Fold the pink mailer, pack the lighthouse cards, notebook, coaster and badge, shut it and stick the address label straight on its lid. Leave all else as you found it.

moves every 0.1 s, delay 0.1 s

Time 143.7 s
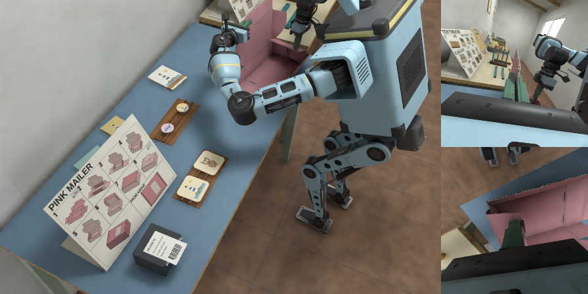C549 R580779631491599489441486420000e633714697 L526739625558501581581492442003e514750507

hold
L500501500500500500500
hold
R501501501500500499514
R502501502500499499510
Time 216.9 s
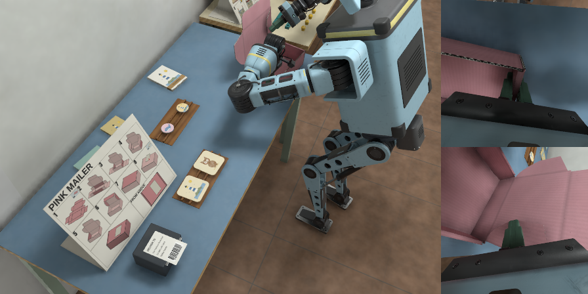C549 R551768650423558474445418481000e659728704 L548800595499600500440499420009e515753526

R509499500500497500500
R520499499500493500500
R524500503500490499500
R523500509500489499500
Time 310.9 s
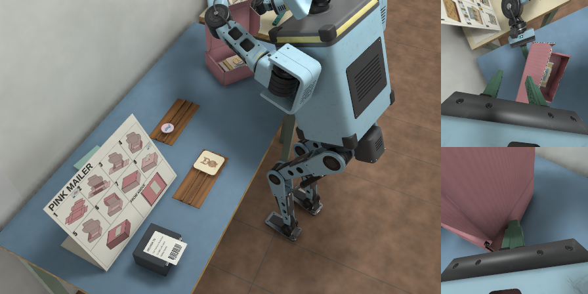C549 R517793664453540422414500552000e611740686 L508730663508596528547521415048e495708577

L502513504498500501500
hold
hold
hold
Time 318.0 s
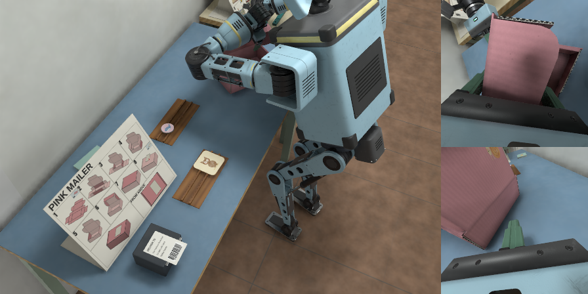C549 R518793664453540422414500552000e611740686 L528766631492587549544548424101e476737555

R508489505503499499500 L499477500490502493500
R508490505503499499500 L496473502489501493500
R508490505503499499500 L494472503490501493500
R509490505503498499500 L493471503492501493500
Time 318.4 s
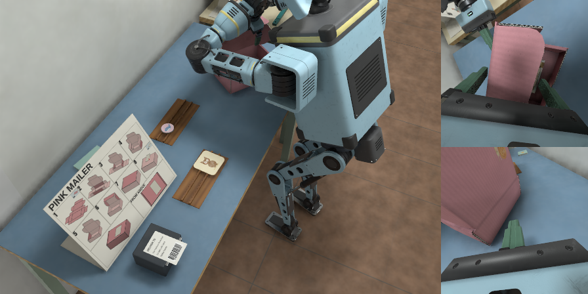C549 R521789665454544423414499551000e615736687 L527757631501593537545532417108e477731558

R509490504503498499500 L492470502494501493500
R509489503503499499500 L490469501495500493500e500479502
R510489502503499499500 L489470500496500494500
R510490502503499499514 L488472498497501495490e497479495
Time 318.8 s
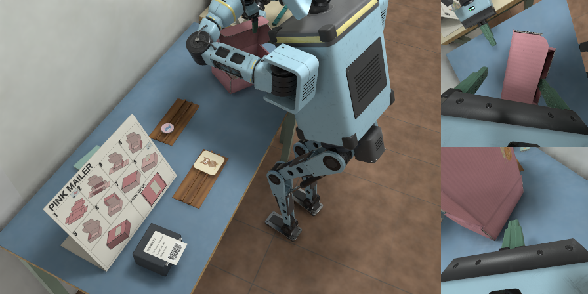C549 R525784667456548424413498549000e619732689 L524744632511596527547519414108e478723560

R510490503503499499508 L487480495501505496500
R510489503503499499511 L485488493505509498476
R511490502504498499500 L483495490507513500500
R512489502504498499509 L481496488509515500484
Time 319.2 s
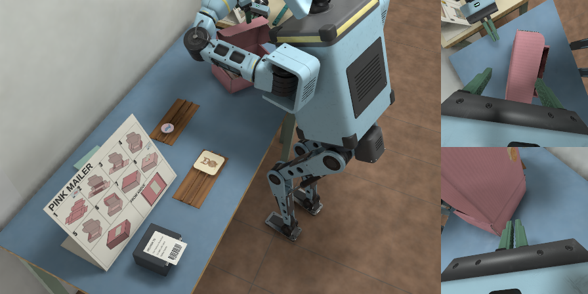C549 R529780668458553426412497548007e623728689 L518735630518595526541517410084e475719556

R513489502504498499500 L480497487510515500500
R513490502503499499505 L479496486510515501483
R512489501503499499500 L478497486509515501500
R511489501503498499505 L478498486509515500486
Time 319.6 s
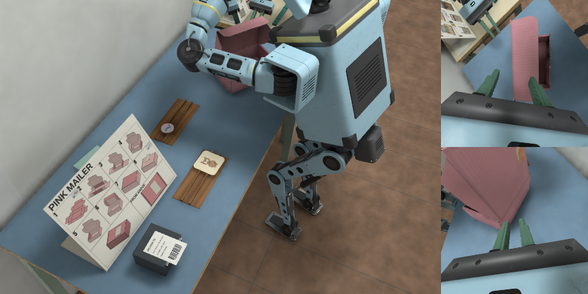C549 R534775669460557428411496546021e629724690 L509733624525590535520530407055e470723545

R510490500504498499500 L478500486510515500500
R510491498504499499505 L478501486510514501489
R509491496504499499500 L478504486510514501500
R508491496504499499504e507489500 L478507484509515501490
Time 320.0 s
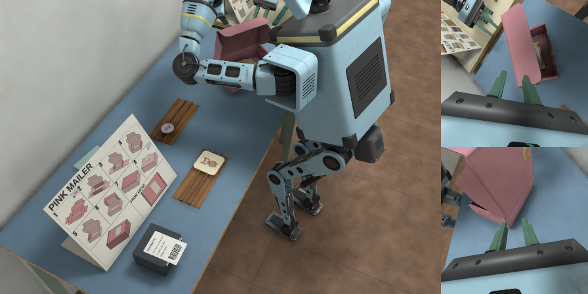C549 R539771669463562431410494544031e633720690 L500733619532585542500544410029e466729534

R507490494504498499500 L477511484509515500500
R507490493504498499504 L478513485509515500490
R507489491504498499500 L481514487510515501500
R506490490505498498504 L484517490510515501491e502513482
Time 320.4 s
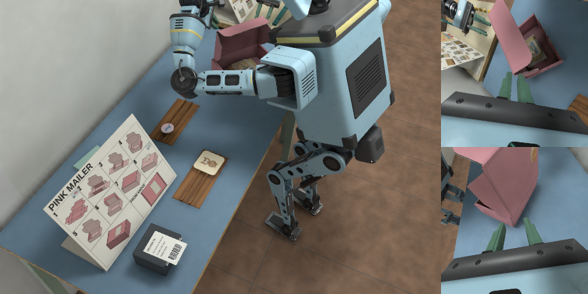C549 R542766666465567434409493541039e636716690 L490737612542579545480556420008e465736523

R505491490505498498500 L489518494509515501500
R504491490505498499500 L493518498509514501500
R503496491504499499500 L498521501509514500500
R501498491503499499500 L500524502509513500500
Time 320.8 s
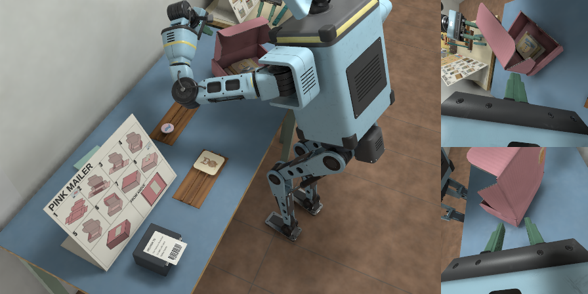C549 R544762662468572438408492538043e638712689 L485744609551573546464566435000e466742518

R498500489 L501528503508513501500
R494501488501499500505 L502530503508513501500
R491501487501499500500 L504533504508513501500
R490501488 L505533505508512500500
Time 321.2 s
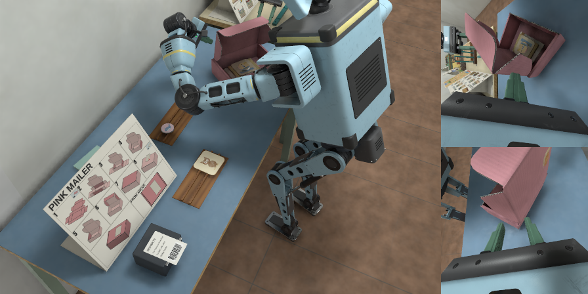C549 R544762657470574440407492537043e637711689 L485756610560567543452573452000e469750518

R494501492501500500500 L504521503505507500500
R498501497501500500505 L502508501
hold
hold
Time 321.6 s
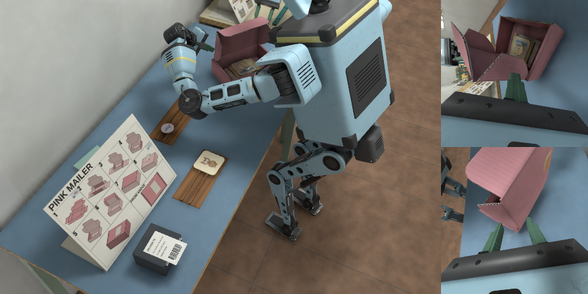C549 R541762654470575441407492536048e634710689 L487765612564564542447577464000e471756519

hold
hold
hold
R499500495501499501500 L507499501
R498501490503499502500 L514498503501500501500
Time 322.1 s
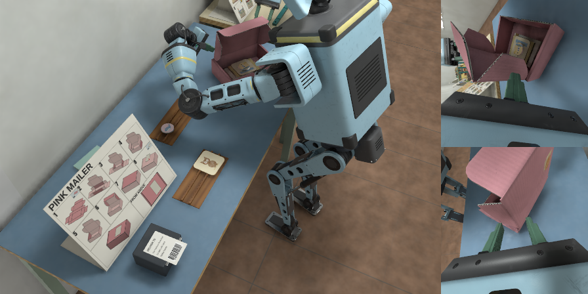C549 R541763654470575441407491536048e634710689 L487765612564564542447577463000e471756519

R497501487504499502500 L516498504
R497501488504499502500 L514497504501499500500
R497501491 L511498503
R497502493501500501500 L508500502
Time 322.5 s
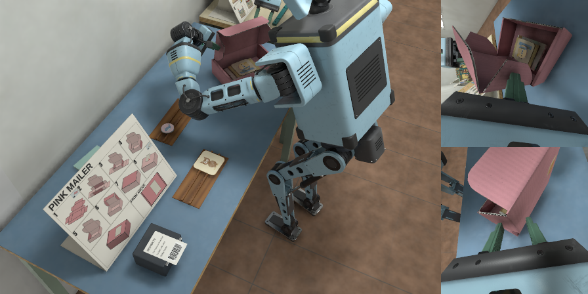C549 R539763649469577445407487534048e632709689 L493764613563564543447577464000e471757519

R497502495501500501500 L506501502
R498501495502500501500e497495500 L506502501
R501502493504500504500 L506504497
R504504491506499507500 L506507492
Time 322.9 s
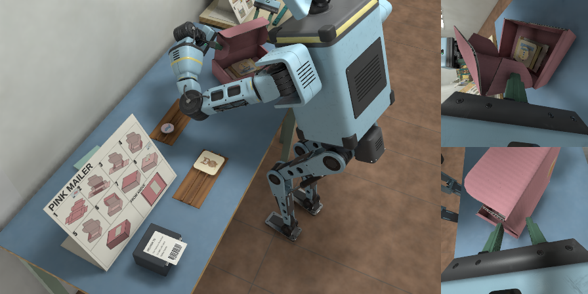C549 R539764646468578447407484533048e631708689 L496764613564564543447577464000e472758519

R505504491506499508500 L505507491
R504504492505499507500 L504508493
R503505493505499506500 L503508494
R503506493505499506500 L503508494
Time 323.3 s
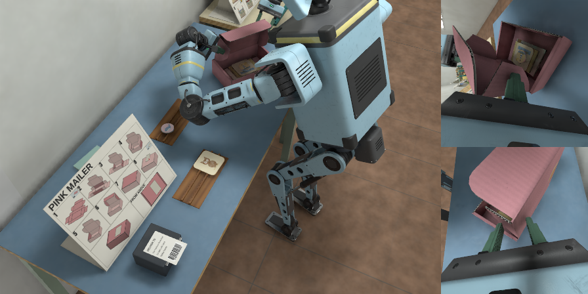C549 R540765643460579453409471530048e635708689 L498767610564564543447577464000e472760515

R504507493504498507500 L503508494
R504507492504497507500 L503509495
R504507492504497507500 L504510495
R504506493503497507500e506500500 L504509495
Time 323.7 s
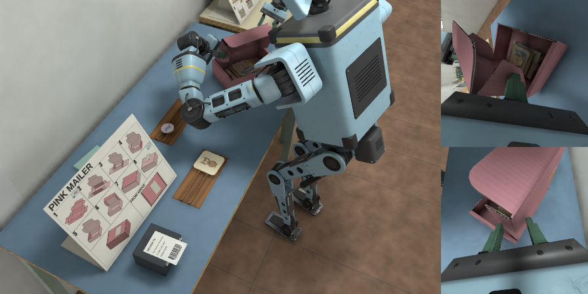C549 R542768640453577457412460525048e638709689 L499771607564564543447577464000e473761512

R503505496502498504500 L502505496
R501502498
R500501499 L500501500
hold
hold
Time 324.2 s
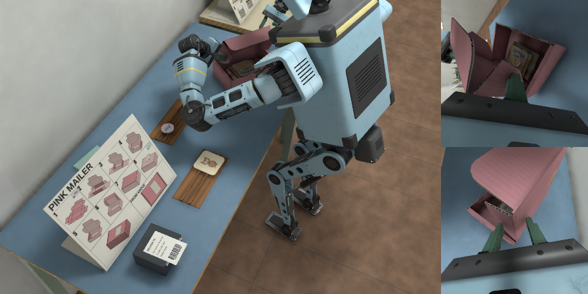C549 R543769638450576458414455522048e640709689 L500773606564564543447577464000e474762510

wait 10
R500502497 L500501498
R501504495500501500500 L501502495500501500500
R502505493 L501502494500502500500
R502505494500501500500 L501503495
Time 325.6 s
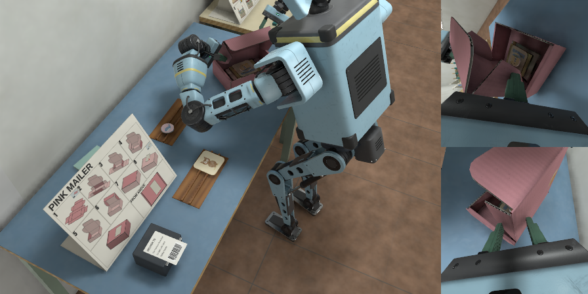C549 R543770637450576458414455523048e640709689 L500773605564564543447577464000e474762509

R502507495501500502500 L501505496
R502508496502498504500 L502507496
R502508496503497505500 L502508497
R502507495503497505500 L502509497
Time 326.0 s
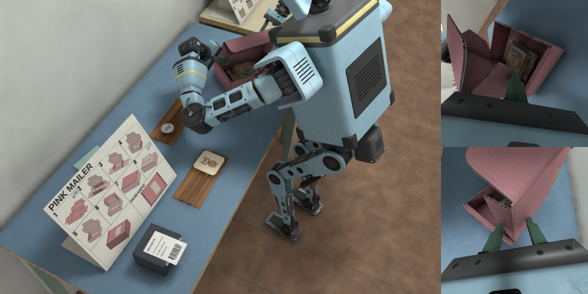C549 R544772635447574459415452522048e640710689 L501775603564564542446577465000e474763507

R502506496502497505500 L501508498
R502506498501496505500 L500506498
R502507498500496504500 L500506498
R501506498500497503500 L501506498
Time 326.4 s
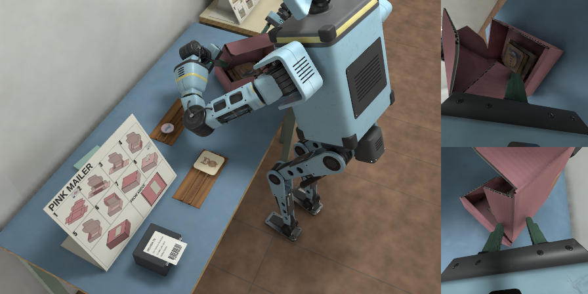C549 R544774634443571459418445516048e642712689 L501779602564564542446577465000e475764505

R500504498500498502500
hold
hold
hold
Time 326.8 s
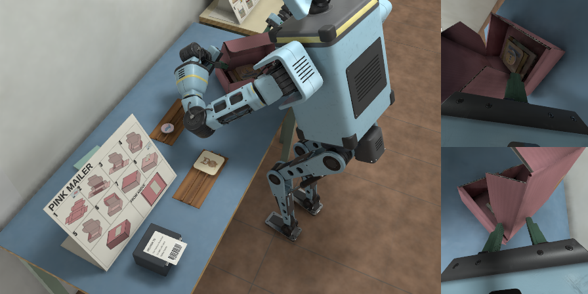C549 R545776633442569457420442514048e642714689 L501780602564564542446577465000e476764505

hold
hold
L499500501
R498500501 L498500502 B497500500
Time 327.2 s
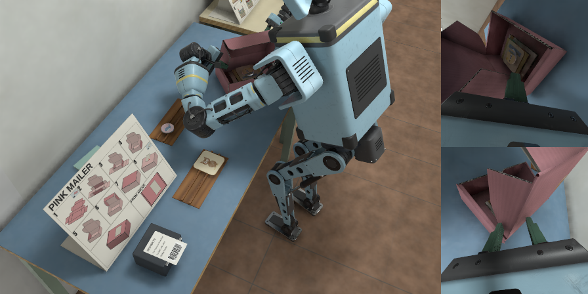C549 R545776633442569457420442514048e642714689 L501780602564564542446577465000e476764505

R495500504 L496500504 B494500500
R494500505 L495500505 B492500500
R492500506 L493500506 B490500500
R491500508 L490500508 B487500500
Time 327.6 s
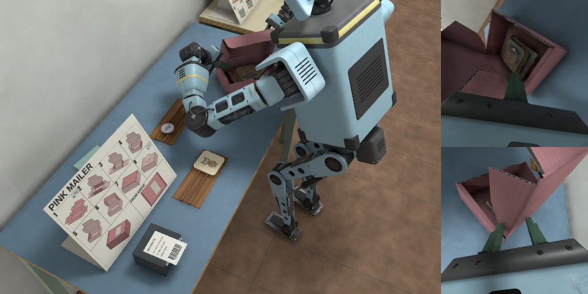C549 R544776633442569457420442514048e643714688 L501780602564564542446577465000e477764505

R490500509 L490500509 B486500501
R489500509 L490500509 B485500501
R488500509 L489500510 B485500500
R489500509e492499500 L489500510 B486500500
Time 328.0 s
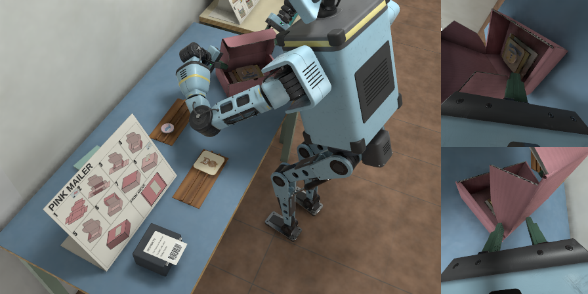C549 R544776633443569457420442514048e644714684 L501780602564564542446577465000e481764505

R490500509 L489500509 B487500500
R490501508 L491500508 B488500500
R492501506 L493501506 B490500500
R494500505 L494500505 B492500500
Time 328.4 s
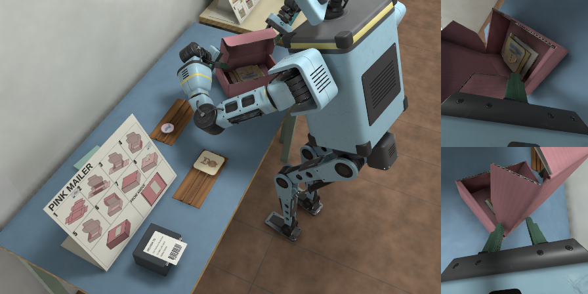C549 R544776633442569457420442514048e646715681 L501780602564564542446577465000e485762506

R496500504 L496500504 B495500500
L498500502
hold
hold
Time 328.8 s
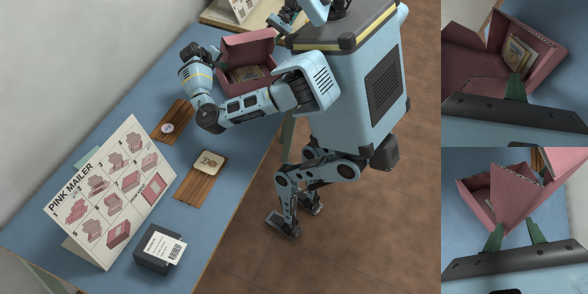C549 R545776633442569457420442514048e647715679 L501780602564564542446577465000e487762506

hold
hold
L488493494497502498514
L477487490494504496519
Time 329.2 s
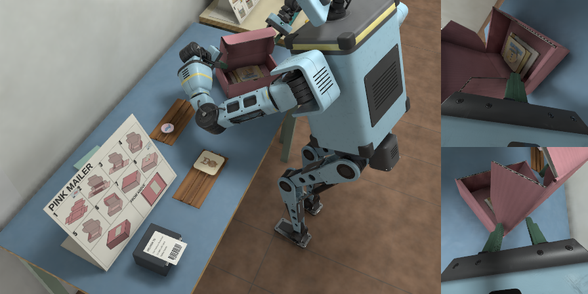C549 R544776633442569457420442514048e646715679 L501780601565564541446577465000e487762506

L474483492493505496500
L479483496493505496511
L486479501493505496500
L493476504492506495510
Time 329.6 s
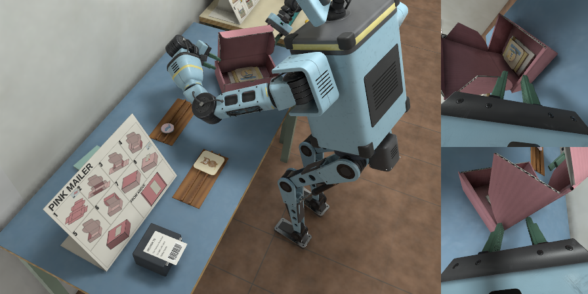C549 R544776633442569457420442514048e646715679 L491773599571564530449576460029e484755512

L496472507491506495500
L497470509490506495510
L498469509491506495500e500467533
L500472508491506495510e501464530
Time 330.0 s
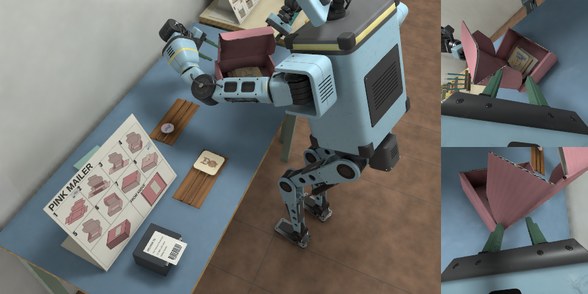C549 R544776633442569457420442514048e646715679 L489760602578561515451574455049e483745526

L501479507492506495500e502466526
L503487506492506495500e503467523
L506491506494504497500e503474515
L512494507
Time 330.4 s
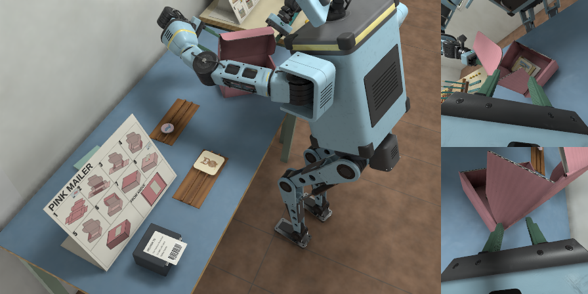C549 R544776633442569457420442514048e646715679 L490752605583556500452572450059e484731538

L521499508
L529502508
L529503507
L520506506
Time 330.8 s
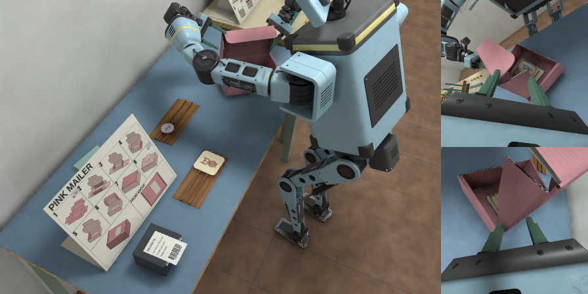C549 R545776633443570457419442514048e647715679 L499751607583556500452572450059e484728538

L504501502
hold
hold
hold
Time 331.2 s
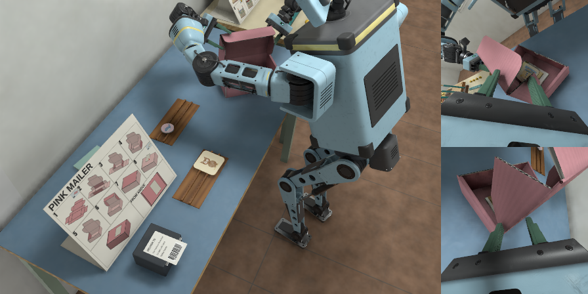C549 R544776633443570457420442514048e646715679 L501752608583556499452572450060e484730537

R501499500497504497500 L499501503500501500500
R503497500494508494500 L498501506501502500500
R503496499492510493500 L499501507
R502497498492511493500 L499501507501502501500
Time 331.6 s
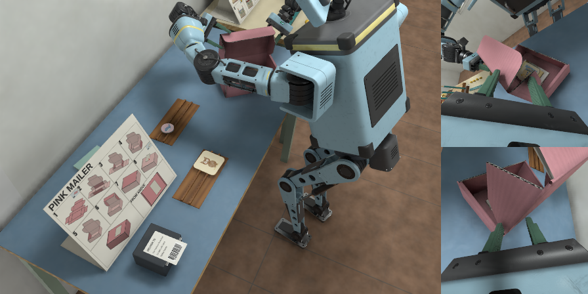C549 R545775633443570457418448523048e647714679 L501752610583556498451572451060e485730539

R501498498492511493500 L499501507501502501500
R501498498492510493500 L499501508501502501500
R502499498493509493500 L499502507501502501500
R502499499494508494500 L500502506501502500500
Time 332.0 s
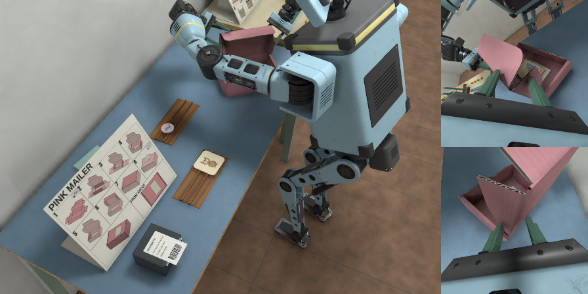C549 R546774632444571457418460542048e647713679 L500752613583556497449572454060e487728544

R501500500496506497500e499495499 L500503504
R499500500 L500505502
R499500499501500501500 L501506498
R500501498502499501500 L502506495
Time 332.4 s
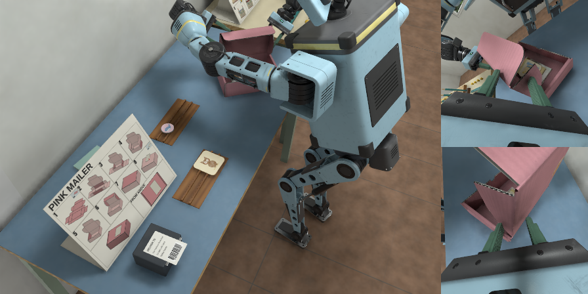C549 R546774632444571458420465549048e647711679 L500753614583556496448573455060e489727547

R501499497502499502500 L503504494500500501500
R501499497502499502500 L503504493
R501499497503499502500 L503504492501500501500
R500499496503499502500 L503504492503500501500
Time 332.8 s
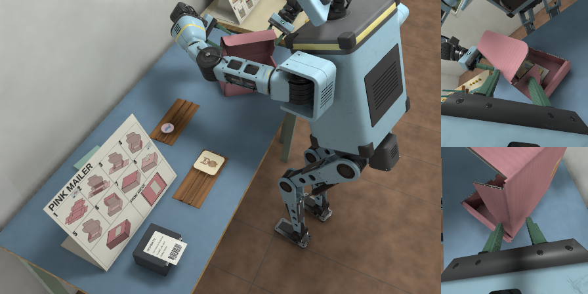C549 R547774631443571460420462547048e647710679 L501755611582557496448572455060e487730543

R500499495503499502500 L502504492505500501500
R500499494503499502500 L502504492506500501500
R501498495504499502500 L502504492506500501500
R501498496504498502500 L502505492505500501500
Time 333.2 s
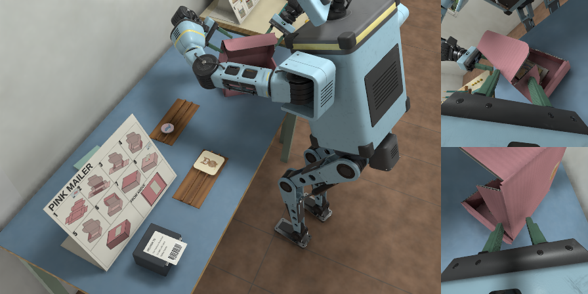C549 R547774629441571462421457543048e646709679 L502757608581558501447575460060e484732536

R501499496504498501500 L502505493505500502500
R501500497503499500500 L502504495504500502500
R500499497502499500500 L501503497503500501500
L501503497502500500500
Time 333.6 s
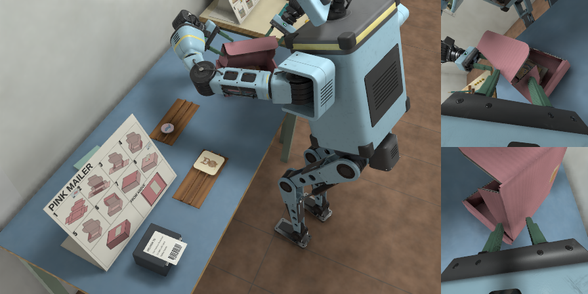C549 R547773627441573465420454539048e645708679 L503758605580560505445576465060e481735529

R500500498
hold
hold
hold
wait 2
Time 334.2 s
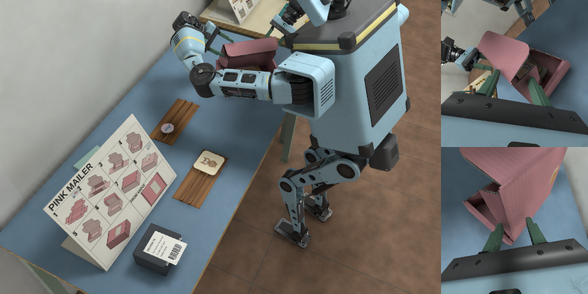C549 R547773626441573465420454538048e645708679 L503758604580559506445577466060e481736528

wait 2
R500500498502500501500 L501501497501501501500
R500499496504499502500 L502502493
R501499493505498502500e496495500 L503504490
R502499492505498501500 L503507489e496503486
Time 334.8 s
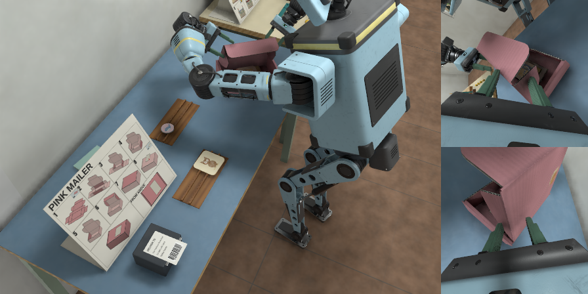C549 R547773625440573467420451536048e644708679 L504759602580560505445577468060e481736526

R502500491504498501500 L504509490
R502499492503498502500 L503508491
R502500492503498503500 L503509491500500500500
R502499493503498502492 L502509490
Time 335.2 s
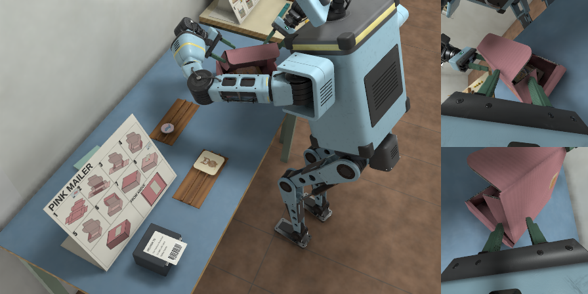C549 R548773622440574469420447530048e643707678 L505762598580560505445577468060e479738521

R505494497503497500500 L502510490
R507488502503496498491 L502511490
R507487504503496497500 L503511491
R504490503503497496493e501483497 L504511492
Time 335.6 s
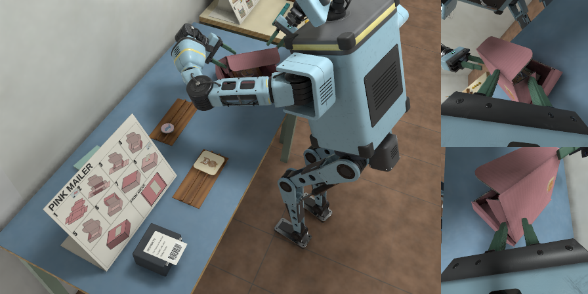C549 R551769621442575470419447524032e644705678 L506766594580560506445577468060e479740516

R501496502503497496500 L503510493
R499500501503496497494 L502510494
R496502501502496497500 L501508495
R493504501502496496494 L501508495
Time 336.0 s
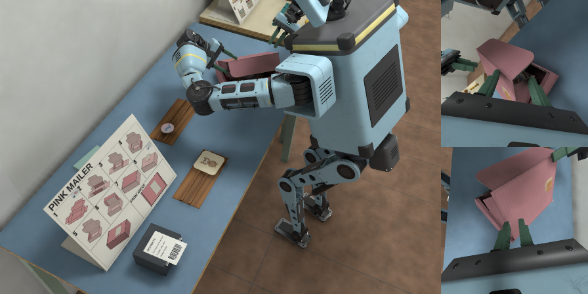C549 R551768622447580470415450517019e642700677 L507771591580560506445577468060e479742513

R490505501503496496500 L501506497
R488505501503497497495 L501504498
R487505501503497497500e479494496
R487505500503496497495
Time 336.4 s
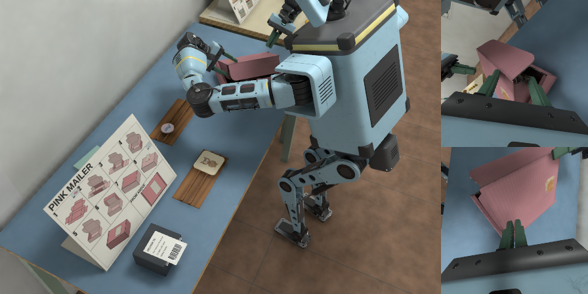C549 R547770622453583471412454511005e635698676 L507773590580560506445577468060e479744511

R487505499503496497500
R488505497502497497500
R488503497502498497500
R487503497502498498500
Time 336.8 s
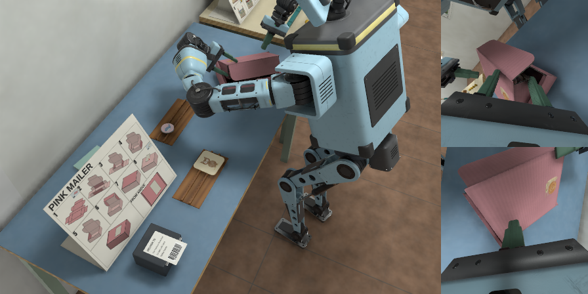C549 R541772621459586472409458505000e626697675 L507773590580560506445577468060e479743511

R485503495502498499500
R485503494501498499500
R485503493501498498500
R487504493
